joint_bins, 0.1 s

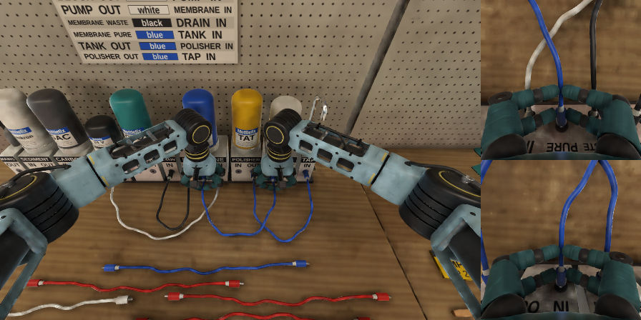R joints 72 22 -79 74 71 -88 -41, 549 -97 44, 3 0 -100, -2 100 -1, 1, tips 19 -8 109, 19 9 109, -19 14 108, -19 -13 108. L joints 70 23 -76 74 70 -90 -42, 549 107 45, 3 0 -100, 2 100 0, 1, tips 19 8 109, 19 -9 109, -19 -13 108, -19 13 108. Torso joints 706. Base. Head 0 45. Camera 136 0 569, 71 0 -71, 0 -100 0

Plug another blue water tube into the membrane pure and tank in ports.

128 128 128 127 128 128 128 0 128 128 128 128 128 128 128 128 128 128 128 128 128 128 128 127 128 128 128 0 128 128 128 128 128 128 128 128 128 128 128 128 128 128 128 128 128 128
